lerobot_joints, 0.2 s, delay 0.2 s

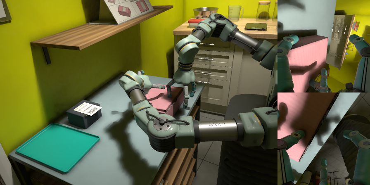R joints 117 13 -102 102 -98 95 56, 442 6 893, 7 0 -100, -100 -2 -7, 104, tips 0 -60 146, 52 30 147, -52 30 147. L joints 85 29 -73 76 -77 65 -31, 619 -3 920, 13 -85 -50, 57 -35 74, 133, tips 0 75 147, 64 -37 146, -65 -37 147. Torso joints 184. Base. Camera 159 848 1413, 46 -75 -48, -87 -48 -8
{"right_j1.pos": 116.8, "right_j2.pos": 12.5, "right_j3.pos": -101.7, "right_j4.pos": 102.1, "right_j5.pos": -98.3, "right_j6.pos": 95.0, "right_j7.pos": 55.7, "right_grip.pos": 73, "right_thumb_x.pos": 0.0, "right_thumb_y.pos": -59.8, "right_thumb_z.pos": 146.3, "right_index_x.pos": 51.9, "right_index_y.pos": 30.0, "right_index_z.pos": 146.6, "right_middle_x.pos": -51.8, "right_middle_y.pos": 29.7, "right_middle_z.pos": 146.7, "left_j1.pos": 84.6, "left_j2.pos": 29.3, "left_j3.pos": -73.3, "left_j4.pos": 76.2, "left_j5.pos": -77.3, "left_j6.pos": 64.6, "left_j7.pos": -31.5, "left_grip.pos": 94, "left_thumb_x.pos": 0.0, "left_thumb_y.pos": 74.7, "left_thumb_z.pos": 146.5, "left_index_x.pos": 64.3, "left_index_y.pos": -37.5, "left_index_z.pos": 146.4, "left_middle_x.pos": -64.6, "left_middle_y.pos": -37.3, "left_middle_z.pos": 146.6, "t1.pos": 183.7, "forward.pos": 0.0, "left.pos": 0.0, "turn_left.pos": 0.0}

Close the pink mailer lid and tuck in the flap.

{"right_j1.pos": 116.0, "right_j2.pos": 12.4, "right_j3.pos": -102.8, "right_j4.pos": 102.7, "right_j5.pos": -98.5, "right_j6.pos": 93.3, "right_j7.pos": 56.9, "right_grip.pos": 73, "right_thumb_x.pos": 0.0, "right_thumb_y.pos": -60.3, "right_thumb_z.pos": 146.4, "right_index_x.pos": 52.3, "right_index_y.pos": 29.8, "right_index_z.pos": 146.4, "right_middle_x.pos": -52.1, "right_middle_y.pos": 29.8, "right_middle_z.pos": 146.7, "left_j1.pos": 84.5, "left_j2.pos": 29.3, "left_j3.pos": -73.3, "left_j4.pos": 76.2, "left_j5.pos": -77.3, "left_j6.pos": 64.6, "left_j7.pos": -31.6, "left_grip.pos": 94, "left_thumb_x.pos": 0.0, "left_thumb_y.pos": 74.8, "left_thumb_z.pos": 146.5, "left_index_x.pos": 63.9, "left_index_y.pos": -37.9, "left_index_z.pos": 146.3, "left_middle_x.pos": -64.6, "left_middle_y.pos": -37.6, "left_middle_z.pos": 147.1, "t1.pos": 184.9, "forward.pos": 0.1, "left.pos": 0.0, "turn_left.pos": 0.0}
